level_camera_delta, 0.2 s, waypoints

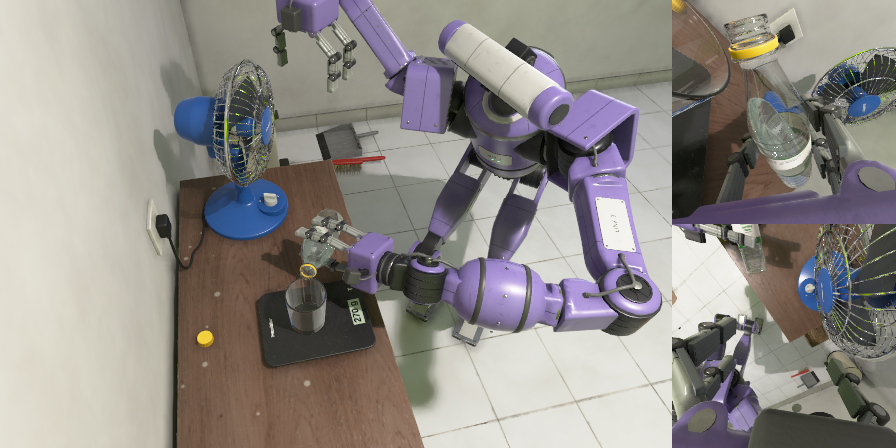R -52 501 865, 0 100 0, -84 0 54, 128. L -45 746 626, -82 20 53, -3 -95 31, 58. Camera 1662, 0 74 67, 100 0 0

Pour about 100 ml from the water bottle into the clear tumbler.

R500500500500500500501 L500499500500500500481
